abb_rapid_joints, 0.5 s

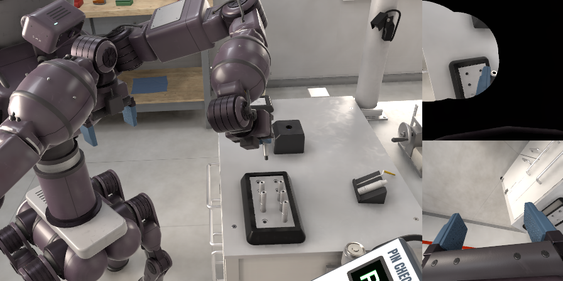R joints 107 43 -49 125 -73 108 -71, 460 -17 244, 0 0 -100, 0 100 0, 94. L joints 123 58 -100 97 87 -116 0, 675 251 183, -5 72 -69, 86 38 33, 11. Torso joints 155. Camera 1174 -391 724, -60 57 -56, 71 70 -5
T_ROB_R: MoveAbsJ [107.1,43.0,-49.2,125.1,-73.4,108.1,-71.5], vmax, fine, tool0;
T_ROB_R: g_MoveTo 94.0;
T_ROB_L: MoveAbsJ [123.2,58.4,-99.5,97.3,86.7,-115.8,-0.5], vmax, fine, tool0;
T_ROB_L: g_MoveTo 11.4;
Set_torso [155.2];

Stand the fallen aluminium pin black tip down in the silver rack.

T_ROB_R: MoveAbsJ [107.1,43.0,-49.2,125.2,-73.4,108.1,-71.4], vmax, fine, tool0;
T_ROB_L: MoveAbsJ [133.8,33.4,-125.1,82.2,83.8,-112.1,-27.2], vmax, fine, tool0;
T_ROB_L: g_MoveTo 0.1;
